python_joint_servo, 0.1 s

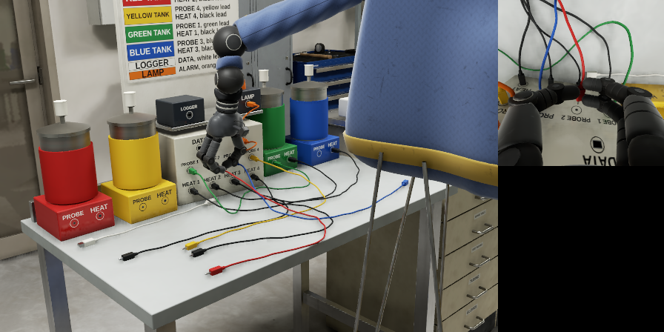R joints 85 41 -107 98 -65 -16 65, 802 -255 102, 18 -2 -98, 18 98 1, 3, tips 0 -13 157, 15 12 160, -15 12 160. Torso joints 855. Base. Camera -270 896 575, 62 -73 -28, -77 -64 -3
arm.servo_j([1.481, 0.720, -1.874, 1.709, -1.133, -0.286, 1.141])
arm.gripper.move(0.003)
arm.move_thumb(0.000, -0.013, 0.157)
arm.move_index(0.015, 0.012, 0.160)
arm.move_middle(-0.015, 0.012, 0.160)
torso.move(0.855)
base.move(0.000, 0.000, 0.000)

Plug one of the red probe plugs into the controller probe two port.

arm.servo_j([1.480, 0.718, -1.872, 1.698, -1.132, -0.281, 1.132])
arm.gripper.move(0.000)
arm.move_thumb(0.000, -0.009, 0.155)
arm.move_index(0.015, 0.008, 0.157)
arm.move_middle(-0.015, 0.008, 0.157)
